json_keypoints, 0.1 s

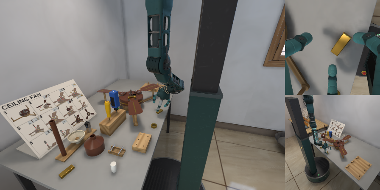R 137 -238 774, 31 -14 -94, -85 39 -34, 82, tips 0 -49 153, 43 25 153, -43 25 152. Base. Camera -65 596 1249, 34 -85 -41, -93 -36 -3
{"arm": {"points": [99.1, -220.7, 886.6, 180.0, -257.9, 791.4, 93.1, -217.8, 756.4], "thumb": [0.0, -49.1, 152.6], "index": [42.9, 24.8, 152.6], "middle": [-42.5, 24.6, 152.4]}, "base": [0.0, 0.0, 0.000]}

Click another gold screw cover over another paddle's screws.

{"arm": {"points": [106.6, -223.8, 867.5, 187.4, -261.1, 772.4, 100.4, -221.0, 737.3], "thumb": [0.0, -49.3, 152.6], "index": [43.4, 24.6, 152.6], "middle": [-43.0, 24.4, 152.4]}}
